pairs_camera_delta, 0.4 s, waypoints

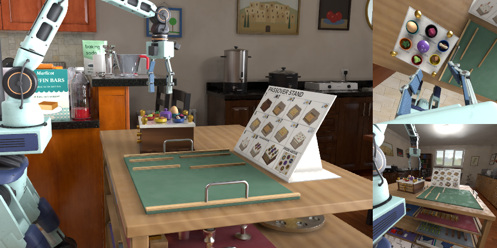R -104 -142 1506, -1 98 17, 80 11 -59, 80. Base. Camera 376, 1 -98 -17

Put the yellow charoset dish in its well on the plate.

done
